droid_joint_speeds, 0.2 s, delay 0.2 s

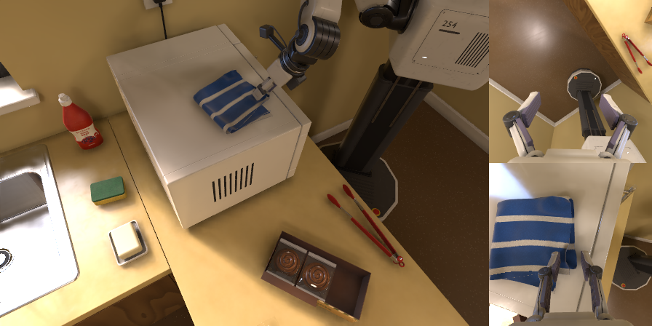R joints 158 31 107 -61 -71 142, 453 -506 303, -17 -45 -88, -88 47 -7, 37. L joints 155 0 86 0 -69 0, 564 247 400, 0 0 -100, 0 -100 0, 96. Torso joints 774. Camera 1034 -419 844, -54 -12 -84, -27 96 4

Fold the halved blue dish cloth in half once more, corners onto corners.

[-0.06, -0.02, -0.09, 0.03, 0.00, -0.06, 0.82, -0.01, 0.00, -0.01, 0.00, -0.01, 0.00, 0.00, 0.000]
